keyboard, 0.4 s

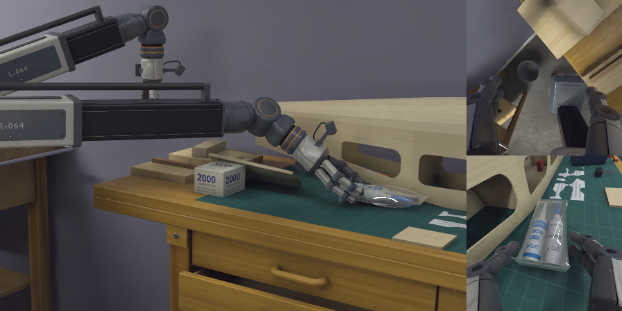R 262 399 1560, 80 56 -21, -27 3 -96, 77, tips 0 -48 146, 12 47 147, -12 46 147. L -199 319 1936, 0 100 0, 20 0 -98, 126, tips 0 75 145, 12 -74 147, -12 -74 147. Camera 428, 0 21 98, 100 -2 0

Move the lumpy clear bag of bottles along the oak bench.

R> x13 thumb 0 6 0 index 0 -4 -1 middle 0 -5 -1
